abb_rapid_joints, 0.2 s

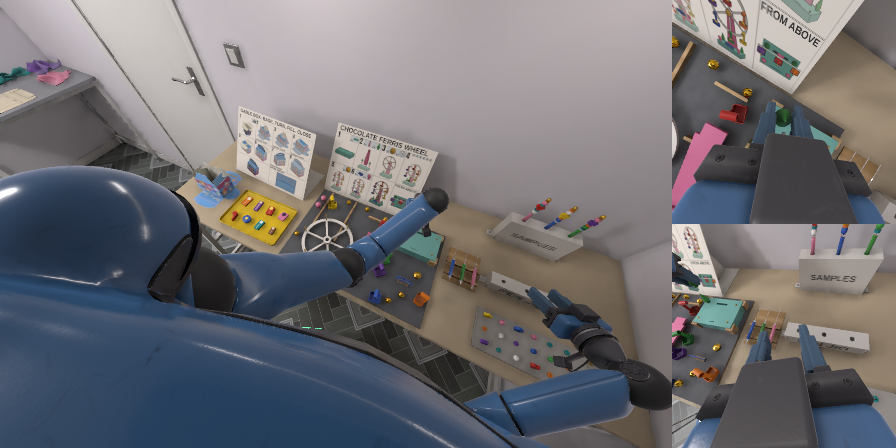R joints 47 1 119 51 -88 -53, 488 -396 218, 80 28 -53, 33 -94 0, 42. L joints -28 36 66 -21 -81 47, 679 -7 133, 46 17 -87, 34 -94 0, 24. Torso joints 710. Base. Camera 93 30 823, 49 24 -84, 44 -90 0
T_ROB_R: MoveAbsJ [46.7,0.5,119.1,50.8,-88.0,-52.8], vmax, fine, tool0;
T_ROB_R: g_MoveTo 41.6;
T_ROB_L: MoveAbsJ [-27.6,35.6,65.9,-21.3,-81.5,46.9], vmax, fine, tool0;
T_ROB_L: g_MoveTo 24.1;
Set_torso [710.4];
Set_base [0.0,0.0,0.0];

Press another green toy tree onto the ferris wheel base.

T_ROB_L: MoveAbsJ [-31.0,37.0,61.3,-19.7,-76.9,44.5], vmax, fine, tool0;
T_ROB_L: g_MoveTo 18.3;
Set_base [0.1,0.0,0.0];
